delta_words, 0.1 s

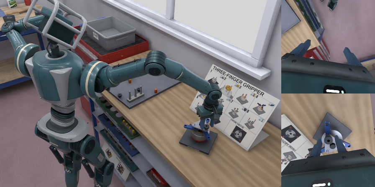R 320 888 922, 1 100 2, -96 2 -29, 42. L -494 736 1478, 0 100 0, -100 0 4, 110. Base. Camera 1023, -1 60 80, 100 1 0

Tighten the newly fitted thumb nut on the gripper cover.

R right 0 ccw 15 L right 0 B500500500
